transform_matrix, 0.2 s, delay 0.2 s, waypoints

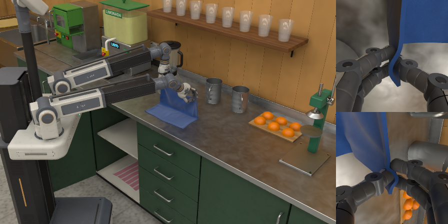R 839 180 1059, 61 44 -66, 48 47 75, 0, tips 0 -6 142, 12 7 145, -12 7 146. L 656 375 1060, -3 3 -100, -71 -70 0, 0, tips 0 7 146, 12 -4 147, -12 -3 147. Camera 628 -1809 2073, 2 87 -49, 100 -2 1
right matrix: -0.638 0.476 0.605 0.839 0.767 0.467 0.441 0.180 -0.073 0.745 -0.663 1.059; gripper: 0.000; thumb: 0.000 -0.006 0.142; index: 0.012 0.007 0.145; middle: -0.012 0.007 0.146
left matrix: 0.700 -0.713 -0.032 0.656 -0.712 -0.701 0.031 0.375 -0.045 0.001 -0.999 1.060; gripper: 0.000; thumb: 0.000 0.007 0.146; index: 0.012 -0.004 0.147; middle: -0.012 -0.003 0.147

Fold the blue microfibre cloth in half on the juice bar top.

right matrix: -0.666 0.567 0.485 0.818 0.744 0.555 0.373 0.151 -0.058 0.609 -0.791 1.029; thumb: 0.000 0.008 0.134; index: 0.012 -0.006 0.139; middle: -0.012 -0.006 0.139
left matrix: 0.695 -0.718 -0.030 0.636 -0.717 -0.696 0.040 0.346 -0.050 -0.006 -0.999 1.020; thumb: 0.000 -0.017 0.132; index: 0.012 0.016 0.137; middle: -0.012 0.016 0.137
